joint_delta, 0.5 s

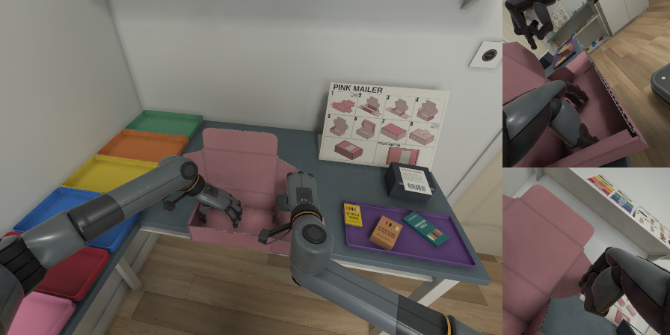R joints 27 37 -61 109 -40 -62 88, 589 -28 938, 70 6 -71, 71 6 71, 0, tips 24 44 81, 23 47 124, 6 44 75, -13 40 67. L joints 34 51 -41 93 90 -65 -56, 555 173 798, 2 -1 -100, -9 100 -1, 80, tips 17 3 123, 28 -95 125, 6 -94 124, -17 -95 121. Torso joints 639. Base. Head 9 41. Camera 129 12 1402, 75 11 -66, 15 -99 0

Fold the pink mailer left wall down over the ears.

R519487509460512522503500t500501500i500501500m500500500r500500500 L503490489481494500497499t501496501i500500500m500494502r500500500 T499 B500500500 E500500
